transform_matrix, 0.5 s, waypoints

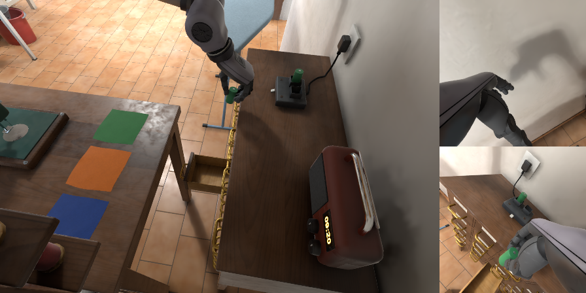R 301 -303 958, -16 0 -99, 96 21 -15, 17, tips 14 32 124, 22 64 126, 5 63 126, -12 56 122, -30 57 110. L 487 386 1192, 0 0 -100, -100 0 0, 96, tips 15 12 123, 26 -105 124, 5 -106 125, -16 -106 122, -40 -102 103. Base. Camera 333 -812 1406, -7 57 -82, 99 15 2
right matrix: -0.213 0.964 -0.157 0.301 0.977 0.215 -0.003 -0.303 0.030 -0.154 -0.988 0.958; gripper: 0.017; thumb: 0.014 0.032 0.124; index: 0.022 0.064 0.126; middle: 0.005 0.063 0.126; ring: -0.012 0.056 0.122; little: -0.030 0.057 0.110
left matrix: 0.000 -1.000 0.000 0.487 -1.000 0.000 -0.001 0.386 0.001 0.000 -1.000 1.192; gripper: 0.096; thumb: 0.015 0.012 0.123; index: 0.026 -0.105 0.124; middle: 0.005 -0.106 0.125; ring: -0.016 -0.106 0.122; little: -0.040 -0.102 0.103
base: 0.000 0.000 0.000

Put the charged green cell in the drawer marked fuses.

right matrix: -0.001 0.955 -0.296 0.222 1.000 0.006 0.016 -0.346 0.017 -0.296 -0.955 0.822; gripper: 0.002; thumb: 0.019 0.063 0.110; index: 0.020 0.043 0.119; middle: 0.005 0.052 0.121; ring: -0.012 0.057 0.122
left matrix: 0.000 -1.000 0.000 0.487 -1.000 0.000 0.000 0.386 0.000 0.000 -1.000 1.192
